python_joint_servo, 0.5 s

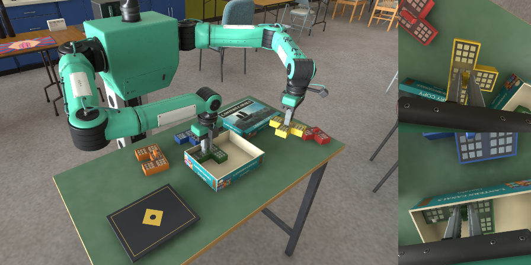R joints 83 18 -91 102 -97 88 85, 515 11 44, 0 0 -100, 2 100 0, 12. L joints 92 48 -91 89 91 -90 55, 649 305 117, 0 0 -100, 24 -97 0, 11. Torso joints 598. Base. Camera 1099 -500 681, -63 51 -59, 63 78 0
right.servo_j([1.445, 0.317, -1.591, 1.781, -1.700, 1.536, 1.491])
right.gripper.move(0.012)
left.servo_j([1.600, 0.834, -1.587, 1.552, 1.591, -1.576, 0.959])
left.gripper.move(0.011)
torso.move(0.598)
base.move(0.000, 0.000, 0.000)

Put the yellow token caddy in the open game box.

right.servo_j([1.464, 0.318, -1.574, 1.786, -1.678, 1.555, 1.493])
right.gripper.move(0.021)
left.servo_j([1.598, 0.821, -1.582, 1.575, 1.591, -1.579, 0.978])
left.gripper.move(0.000)
